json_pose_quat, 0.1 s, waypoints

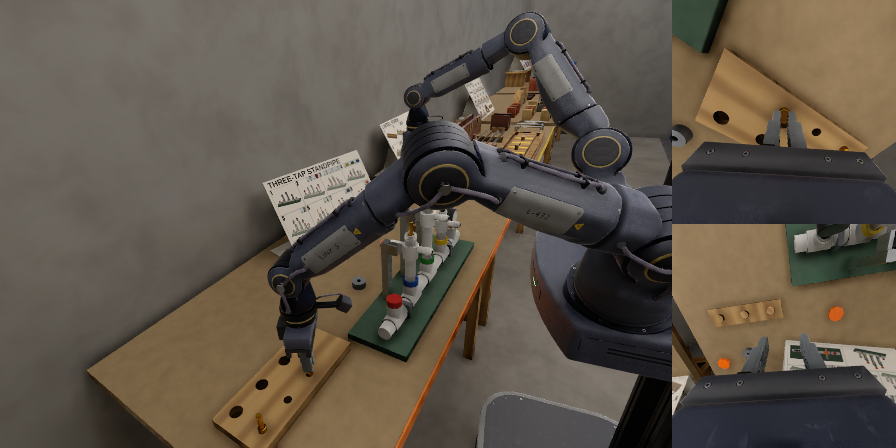R 522 -360 242, -1 0 -100, 23 97 0, 44. L 589 351 54, 0 0 -100, -34 94 0, 9. Base. Camera 281 785 628, 39 -80 -45, -91 -40 -9
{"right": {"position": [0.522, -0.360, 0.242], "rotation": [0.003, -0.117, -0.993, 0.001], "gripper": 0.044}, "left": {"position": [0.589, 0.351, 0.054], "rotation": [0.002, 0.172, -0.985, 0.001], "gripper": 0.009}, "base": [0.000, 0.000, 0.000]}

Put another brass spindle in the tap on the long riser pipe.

{"left": {"position": [0.587, 0.335, 0.110], "rotation": [0.003, 0.171, -0.985, 0.001], "gripper": 0.000}, "base": [0.000, -0.001, 0.000]}
